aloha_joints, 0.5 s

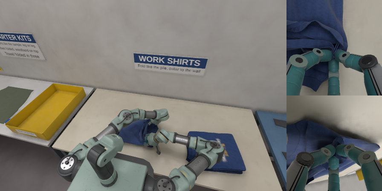R joints 77 44 -93 128 -133 61 154, 422 -48 60, 20 55 -81, -19 84 51, 3, tips 0 -6 148, 9 6 148, -10 5 147. L joints 92 -19 -121 46 -127 100 67, 621 -42 60, 34 42 -84, 77 38 51, 3, tips 0 8 146, 9 -7 145, -7 -5 148. Torso joints 326. Base. Camera -145 -215 1045, 72 22 -66, 25 -97 -4
[1.611, -0.328, -2.117, 0.804, -2.212, 1.739, 1.162, 0.02, 0.000, 0.008, 0.146, 0.009, -0.007, 0.145, -0.007, -0.005, 0.148, 1.338, 0.764, -1.629, 2.228, -2.313, 1.061, 2.695, 0.02, 0.000, -0.006, 0.148, 0.009, 0.006, 0.148, -0.010, 0.005, 0.147, 0.326, 0.000, 0.000, 0.000]

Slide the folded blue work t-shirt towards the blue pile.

[1.575, -0.360, -2.104, 0.745, -2.241, 1.739, 1.150, 0.05, 0.000, -0.008, 0.137, -0.008, 0.005, 0.133, 0.015, 0.009, 0.131, 1.311, 0.804, -1.635, 2.233, -2.321, 1.023, 2.674, 0.10, 0.000, 0.014, 0.135, -0.014, -0.009, 0.131, 0.012, -0.007, 0.132, 0.327, 0.000, 0.000, 0.000]
